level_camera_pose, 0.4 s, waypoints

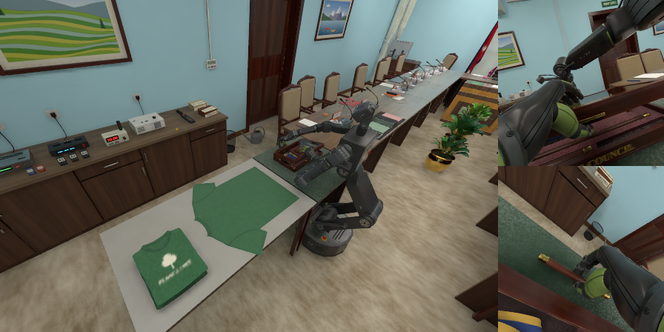R 363 1113 1730, -1 100 1, -68 -2 73, 11, tips 15 31 124, 24 56 126, 6 57 125, -10 43 56, -22 42 51. L 572 1040 1547, 1 65 76, 51 66 -56, 59, tips 15 -10 125, 21 -83 125, 4 -84 125, -12 -84 122, -28 -86 109. Base. Camera 1147, 2 62 79, 100 -4 0
R591778683499600501432498573011t500500500i500500500m500500500r500500500l500500500 L643760637501565576551566444059t500500500i500500500m500500500r500500500l500500500 B500500500

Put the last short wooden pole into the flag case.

R592776685499600501432498573000t502521493i497489495m500491495 L643760637500565576551566444055t501498500
